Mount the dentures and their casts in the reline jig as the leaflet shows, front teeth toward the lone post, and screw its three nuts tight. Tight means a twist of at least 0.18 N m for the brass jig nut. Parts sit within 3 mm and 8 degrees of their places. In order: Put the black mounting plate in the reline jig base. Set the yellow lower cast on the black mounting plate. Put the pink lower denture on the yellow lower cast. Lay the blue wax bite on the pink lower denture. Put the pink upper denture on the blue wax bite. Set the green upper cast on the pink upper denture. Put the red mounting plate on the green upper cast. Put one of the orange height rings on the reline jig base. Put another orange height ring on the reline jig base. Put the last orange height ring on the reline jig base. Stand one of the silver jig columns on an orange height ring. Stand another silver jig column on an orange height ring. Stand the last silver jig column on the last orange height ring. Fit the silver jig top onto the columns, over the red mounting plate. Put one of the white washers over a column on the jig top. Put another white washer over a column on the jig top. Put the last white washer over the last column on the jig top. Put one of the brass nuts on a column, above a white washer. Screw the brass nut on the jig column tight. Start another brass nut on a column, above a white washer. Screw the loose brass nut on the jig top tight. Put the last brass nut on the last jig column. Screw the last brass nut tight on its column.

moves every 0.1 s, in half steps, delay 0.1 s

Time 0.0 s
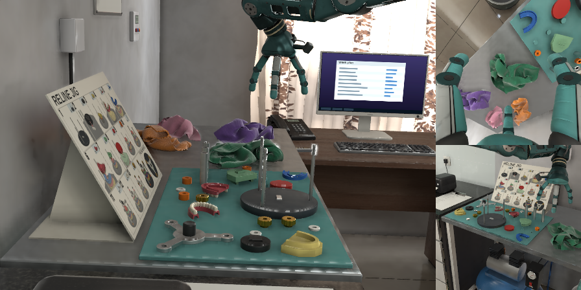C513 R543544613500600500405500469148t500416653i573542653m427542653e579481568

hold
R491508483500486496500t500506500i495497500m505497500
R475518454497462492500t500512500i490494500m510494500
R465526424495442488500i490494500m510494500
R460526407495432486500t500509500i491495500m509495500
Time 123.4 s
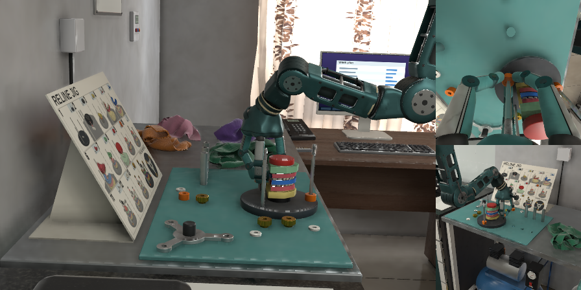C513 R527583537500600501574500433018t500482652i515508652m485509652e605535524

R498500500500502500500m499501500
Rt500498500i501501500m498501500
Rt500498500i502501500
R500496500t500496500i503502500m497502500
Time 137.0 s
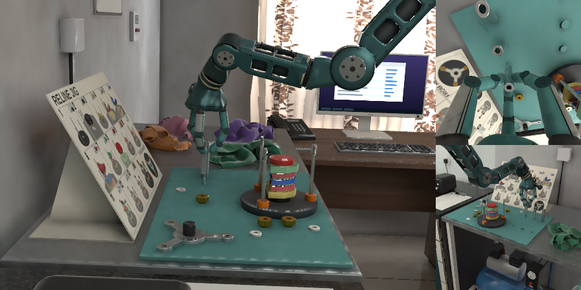C513 R496571558500600500567500425011t500486650i513507651m489506650e572520532

R544414473500496500500
R557422463500496498500
R569434457500494498500
R575444453500494498500
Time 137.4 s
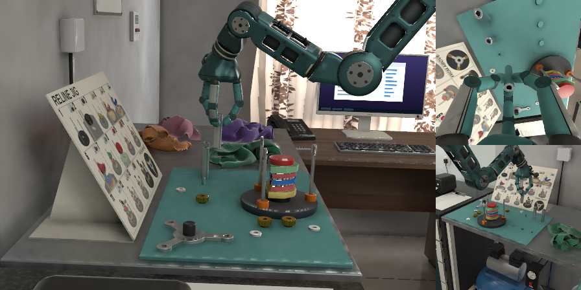C513 R504553552499600500568501427011t500486651i513507651m489506650e576523530

R577448451500492498500
R575448453500492498500
R565456459498492498500
R552466467498494496500
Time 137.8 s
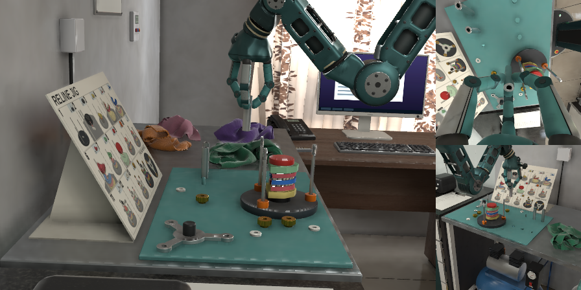C513 R520541542499600501572502431011t500486651i513507651m489506650e583528526

R530482482500496496500
R510494494
hold
R498500500i480488486m519491488
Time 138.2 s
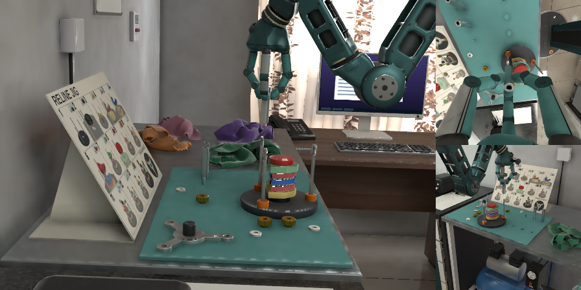C513 R528536538500600501574501433011t500486651i513507651m489506650e585529524

R498504500t500513493m519491488
R496518498m519491488
R494532496502500498500m519491488
R496534498m519491488
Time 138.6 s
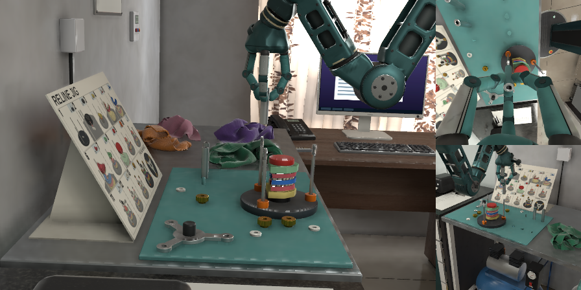C513 R527538538500600501574500433011t500486651i513507650m489506650e585529524

R498530500m519491488
R500526500m519491488
R500520500m519491488
R500512500m519491488
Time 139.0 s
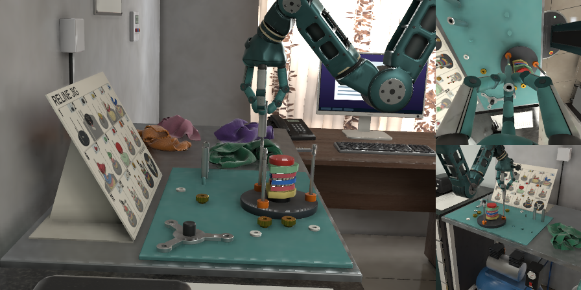C513 R526545537501600501574500433011t500486651i513507650m489506650e589530524

Rm519491488
Rm519491488
Rm519491488
R500504500m519491488
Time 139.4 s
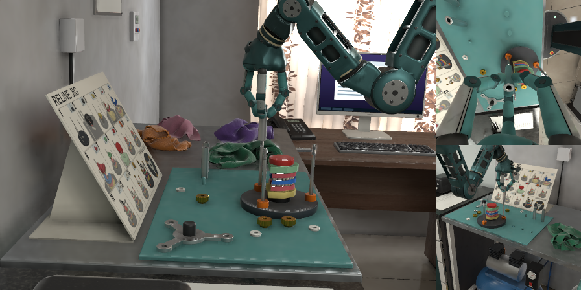C513 R526547537501600501574500433011t500486651i513507650m489506650e590531524

R500528500m519491488
R500556500m519491488
R500572500m519491488
R498576500m519491488
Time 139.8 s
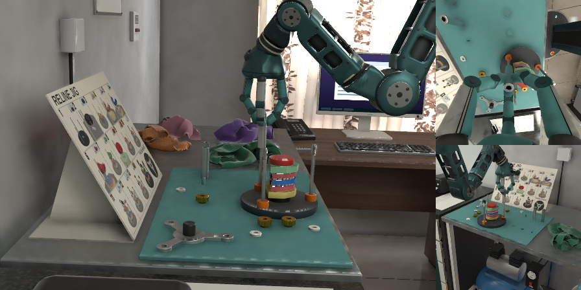C513 R526553537502600501574500433011t500486651i513507650m489506650e593532524

R498574500m519491488
R498568500m519491488
R498550500m519492487
R500530500m519492487
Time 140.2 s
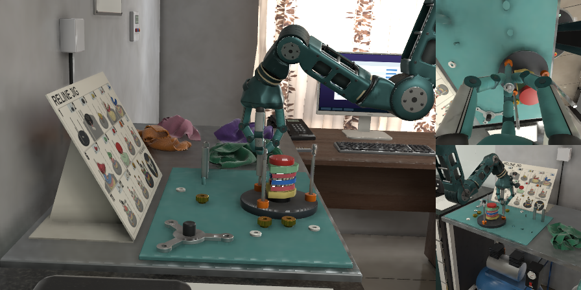C513 R526569537502600501574500433011t500486650i513507650m489506650e600534524

R498512500m519492488
Ri479488485m519492488
Rm519492488
Rm519492488
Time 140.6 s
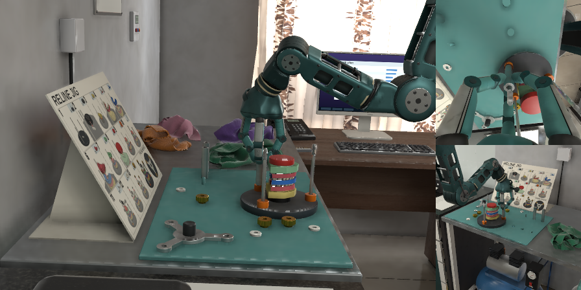C513 R527572537501600501574500433011t500486650i513508650m489506650e602534524

Rt500509496i483491490m515494492
R498500500500502500500t500503498i494497497m505498497
Rt500499500i500500501m499500500
Rt500499500i501500500
Rt500498500i501501500m499501500
Rt500498500i501501499m498501500
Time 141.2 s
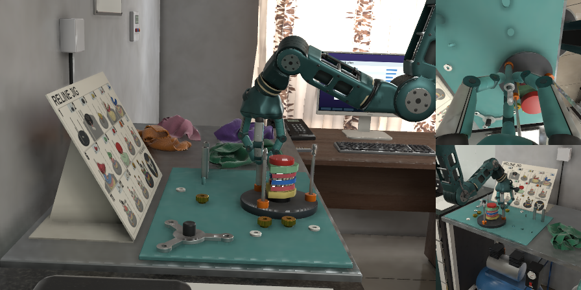C513 R526572537501600501574500432014t500485651i515509651m488507650e602534524

R500496500t500498500
R500478500
R500456500
R500444500
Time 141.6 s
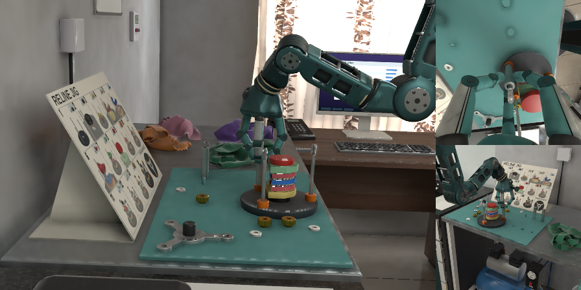C513 R526570537501600501574500432018t500483651i516509651m486508650e601534523

R500438500
R500426502t500498501i501500501m498501501
R492418508500504500500t500497501i502501501m496502501
R472452530500512500500t500496501
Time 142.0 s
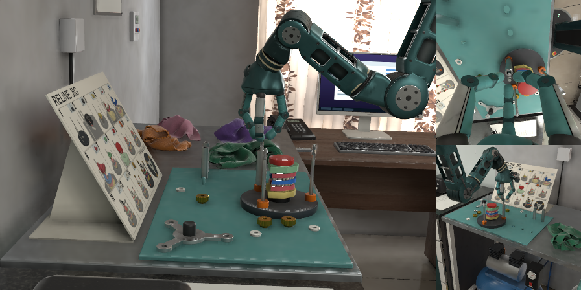C513 R526557537501600501574501432019t500482651i516509651m486508651e596533524

R451496553500520498500t500497501i502501501m497502501
R439528567500524498500m498501501
R437540571500524500500
R439544571500524502500
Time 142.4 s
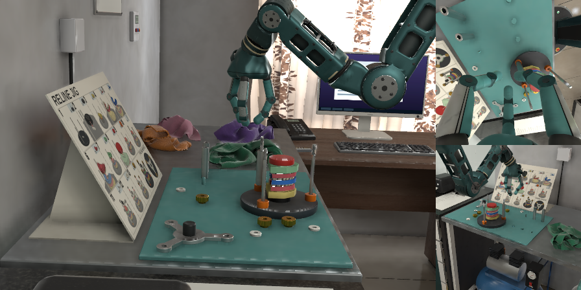C513 R517553547502600501564500423026t500479652i518511652m482511652e585528527

R439544569500524504500
R439544567500522504500
R439544567500520502500
R447538559500518502500
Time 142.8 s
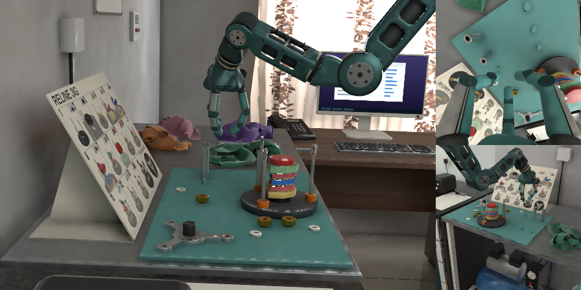C513 R504562562501600500550499414026t500478652i519511652m481511652e575522533

R459530545502514502500
R478518524
R492506508
R500500500
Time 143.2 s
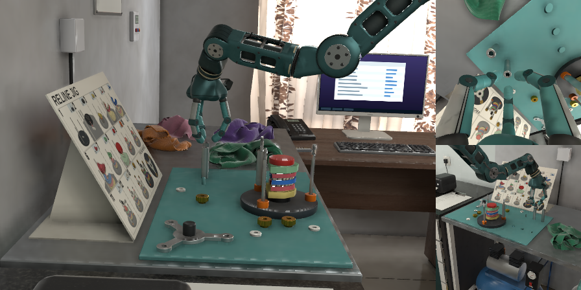C513 R495569572501600500541499409026t500478652i519511652m481511652e566515538

R502500498500500502500
hold
R500504500t500498500i502501500m498501500
R500522500
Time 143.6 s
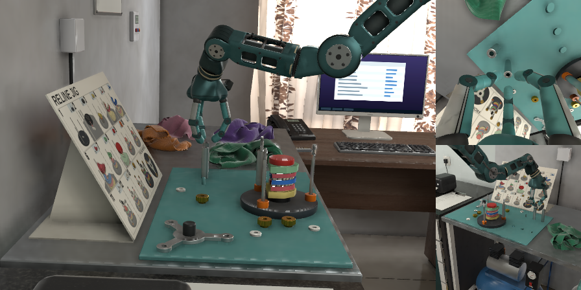C513 R496569572500600500541500409026t500478652i519511652m481511652e566515538

R502542498
R500550498
R498542498
R498524500
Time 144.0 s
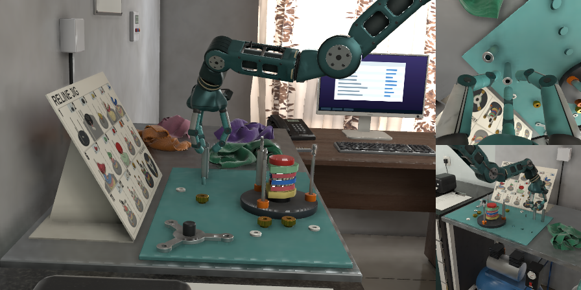C513 R496576572501600500541500409030t500476652i520512652m480512652e566515538

R500508500
hold
hold
R500500500500502500500t500505500i496498500m504497500
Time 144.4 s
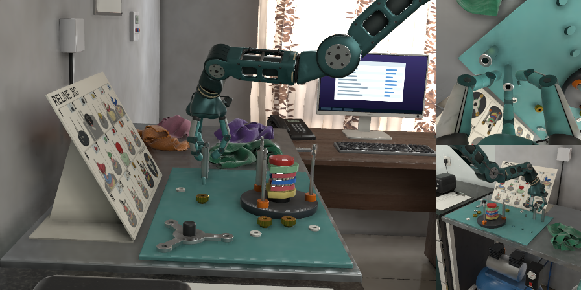C513 R495579572500600500541500409030t500476652i520512652m480512652e566515538

R498500502t500511500i491495500m509495500
R498500502500502500500t500502499i497498499m503498499
Rt500508497i489494495m511493495
Rt500503500i498499500m503498500
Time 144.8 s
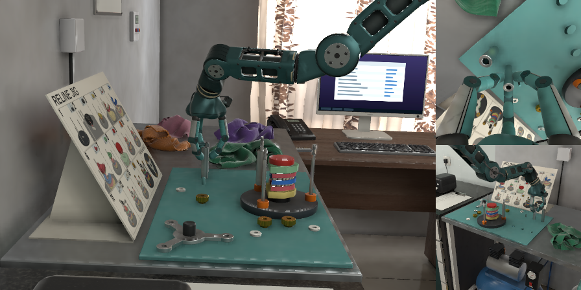C513 R495579572500600500540500408018t500483652i515509652m485509652e566514538

Rt500502501
Rt500503498i496497498m504497498
Rt500510493i485492490m514492490
Rt500516490i479488485m521488484
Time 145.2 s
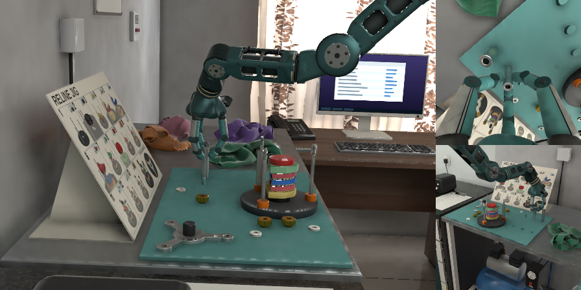C513 R495579572500600500540500408014t500484652i513508651m487507652e566514538

R500498500i481489487m519489486
R500488500m518490488
R500476500
R500468500
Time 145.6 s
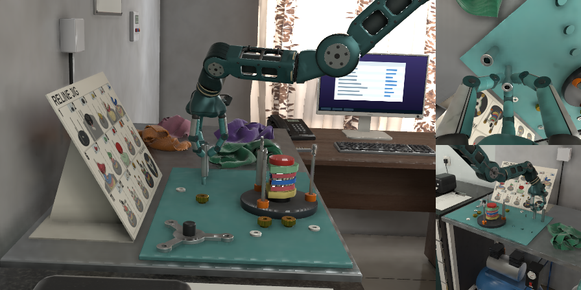C513 R495578572500600500540500408011t500485651i511507650m489506650e566514538

R500464500
R500458500
R500454500
R500468500
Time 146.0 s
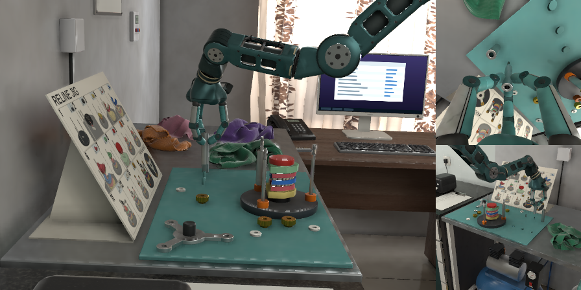C513 R495569572500600500540500408011t500485651i511507650m489506650e566515538

hold
hold
hold
Ri483489489 B496500500
B484500500
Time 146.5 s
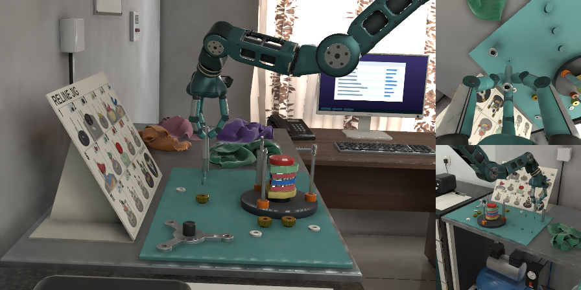C513 R495567572500600500540500408011t500485651i511507650m489506650e566514538

B468500500
B456500500
Ri483489489m517489489 B451500500
Ri483489489m517489489 B455500500
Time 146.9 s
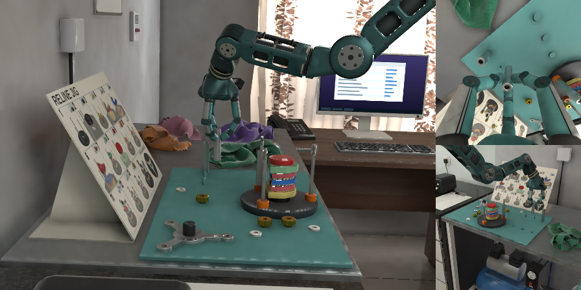C513 R506568572501600500540500408011t500485651i511507650m489506650e577514538

Ri483489489m517489489 B467500500
Ri483489489m517489489 B484500500
Ri483489488m517489488
Ri484489488m517489488
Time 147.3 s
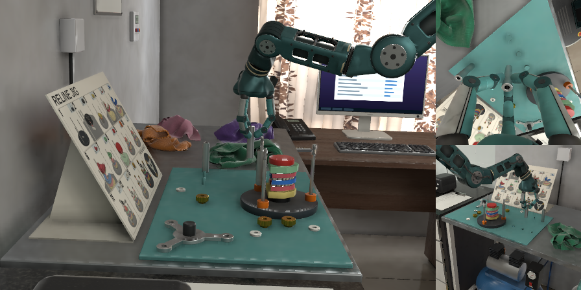C513 R524565571499600500540500408011t500485651i511507650m489506650e592515537

Ri484488488m517489488
Ri484488489m517489488
Ri484489489m517489488
Ri484488489m517489488
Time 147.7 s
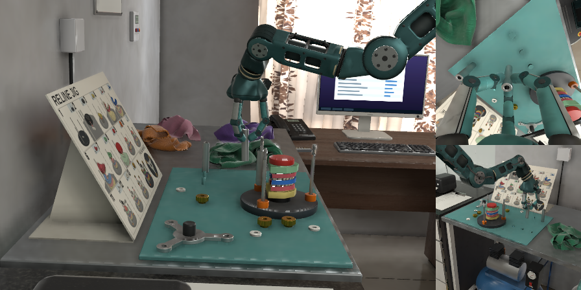C513 R520567571501600500540500408011t500485651i511506650m489506650e592514537

Rt500516491i484488489m517489488
Ri484488489m517488488
Ri484488489m516488488
R502498498i484488489m516488488
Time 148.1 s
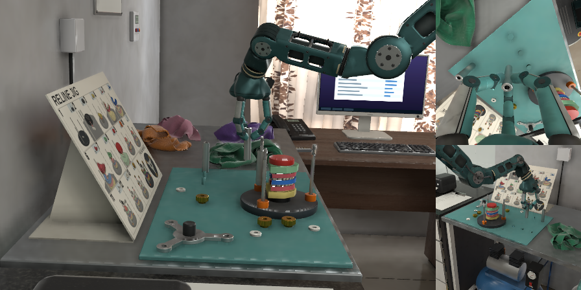C513 R521567571500600500540500408011t500485651i511507650m489506650e592514537

R518484478500496500500i484488489m516488488
R535468451500490500500i484488489m516488488
R545458431500486500500i484488489m516488488
R549454423500484500500i484488489m516488488
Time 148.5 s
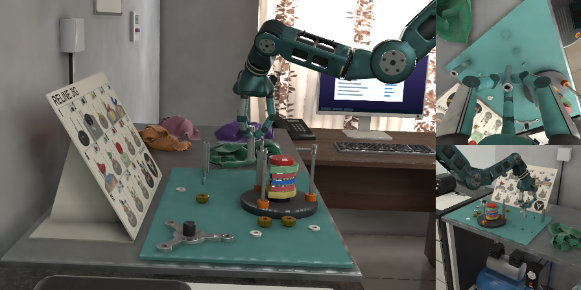C513 R525564566500600500543500410011t500485651i511507650m489506650e595518535

R551450417500482500500i484488489m516488489
R553450417500480498500i484488489m516488489
R553448417500480498500i485488489m516488489
R553448417498478498500i485488489m516488488
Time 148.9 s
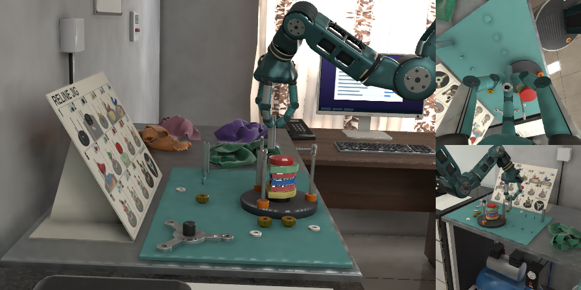C513 R535553549499600501555501416011t500485651i511507650m489506650e604525527

R553450417498476498500i485488489m516488488
R553452417498476498500i485488489m516488488
R547456427500478498500i485487489m516488489
R539462441500480500500i485487489m516488489
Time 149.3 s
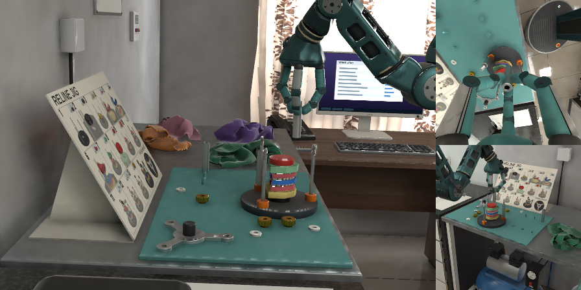C513 R547542531499600501568501427011t500485651i511507650m489506650e609528521

R523476466500486500500i485487489m516488489
R508492486i485487489m516488489
Ri485487490m516488489
Ri485487490m516487489
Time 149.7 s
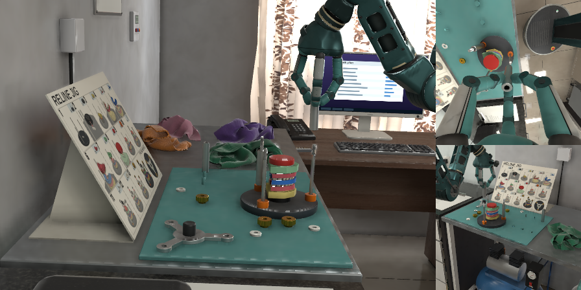C513 R552537523498600501575502434011t500485651i511506650m489506650e611528517

Ri485487490m516487489
R504506498i485487489m516487489
R510516498502500504500i485487489m516487488
R510522498i485487489m516487488
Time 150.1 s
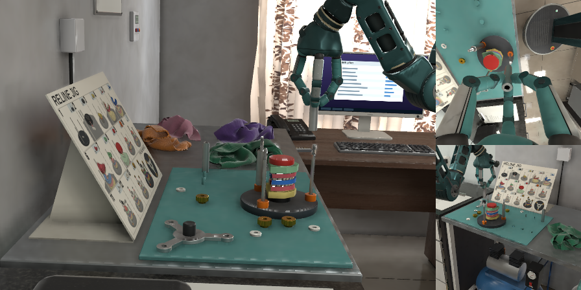C513 R552538523499600501575501434011t500485651i511506650m489506650e611528517

R508524496502500504500i485487489m516487488
R502522498i485487489m515487489
R500522498i485487489m515487489
R500520500i485487489m515487489
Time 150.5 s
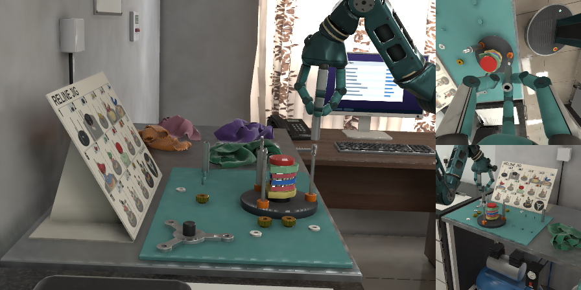C513 R554542522496600502575504434011t500485651i511506650m489506650e617531517

R500518500i485486489m515487489
R500512500i485486489m515487489
Ri486486489m515487489
Ri486486489m515487489
